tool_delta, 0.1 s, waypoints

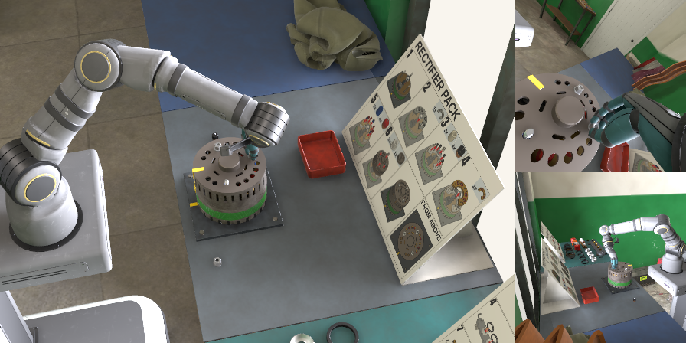R -33 1148 1023, 0 100 -1, -18 1 98, 4, tips 13 31 104, 20 49 105, 5 48 104. Base. Camera 1279, -2 76 65, 100 2 0

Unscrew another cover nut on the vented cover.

R500502500500500447496t501515494i498492497m500497498 B500500500
